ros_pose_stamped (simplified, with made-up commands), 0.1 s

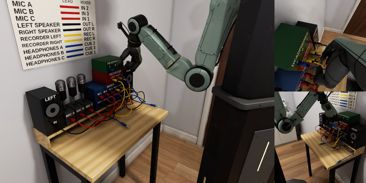R 432 301 281, 14 58 -80, 55 -72 -42, 11, tips 22 35 129, 23 78 130, 8 52 89, -13 49 79. Base. Camera -464 469 539, 88 -25 -39, -27 -96 2
pose: {position: {x: 0.4322, y: 0.3007, z: 0.2811}, orientation: {x: -0.915, y: -0.254, z: -0.154, w: 0.274}}
gripper: {position: 0.0114}
thumb: {thumb_x: 0.0219, thumb_y: 0.0347, thumb_z: 0.1289}
index: {index_x: 0.0232, index_y: 0.0780, index_z: 0.1304}
middle: {middle_x: 0.0080, middle_y: 0.0524, middle_z: 0.0890}
ring: {ring_x: -0.0135, ring_y: 0.0485, ring_z: 0.0794}
base: {forward: 0.0000, left: 0.0000, turn_left: 0.000}

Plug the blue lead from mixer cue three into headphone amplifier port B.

pose: {position: {x: 0.4169, y: 0.2680, z: 0.2834}, orientation: {x: -0.884, y: -0.342, z: -0.135, w: 0.289}}
gripper: {position: 0.0117}
thumb: {thumb_x: 0.0220, thumb_y: 0.0346, thumb_z: 0.1289}
index: {index_x: 0.0231, index_y: 0.0780, index_z: 0.1300}
middle: {middle_x: 0.0079, middle_y: 0.0520, middle_z: 0.0890}
ring: {ring_x: -0.0135, ring_y: 0.0483, ring_z: 0.0794}
